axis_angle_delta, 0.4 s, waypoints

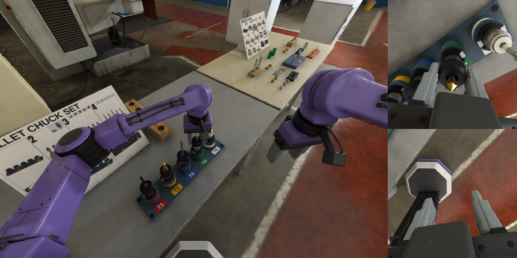R 356 -248 1103, 1 0 -100, 19 -98 0, 59. L 500 -13 983, 0 0 -100, 3 -100 0, 43. Base. Head 0 49. Camera 129 0 1473, 66 0 -75, 0 -100 0

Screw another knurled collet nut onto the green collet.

right position: 0.0 0.0 0.0; rotation: 0.16 0.05 0.99 0.1
left position: -0.1 0.0 -0.4; gripper: 3.3
base: 0.0 0.0 0.0
